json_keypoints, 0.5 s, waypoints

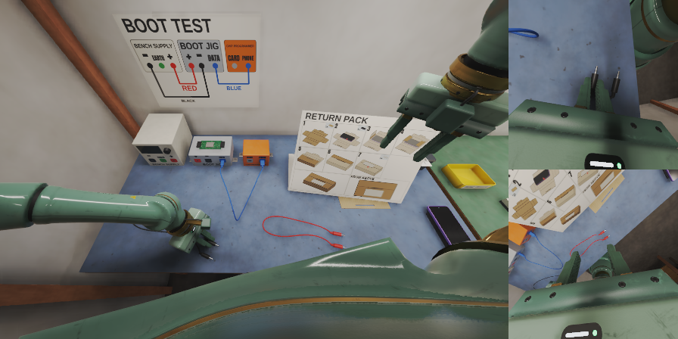R 277 -351 353, 0 0 -100, -74 -67 0, 50. L 277 100 15, -23 -34 -91, -83 56 -1, 10. Base. Head -13 55. Camera 123 -16 602, 56 -13 -82, -22 -97 0
{"right": {"points": [277.0, -351.6, 473.4, 303.4, -327.7, 353.6, 251.5, -374.7, 353.3]}, "left": {"points": [304.4, 140.8, 124.8, 264.8, 108.3, 15.2, 289.9, 91.2, 15.4]}, "base": [0.0, 0.0, 0.000], "head": [-0.226, 0.961]}

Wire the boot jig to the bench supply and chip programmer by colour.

{"right": {"points": [277.1, -351.8, 473.4, 303.5, -327.9, 353.5, 251.6, -374.9, 353.2]}, "left": {"points": [315.1, 142.9, 166.6, 282.9, 105.4, 56.8, 300.4, 95.6, 56.8]}, "base": [-0.1, 0.0, 0.000]}
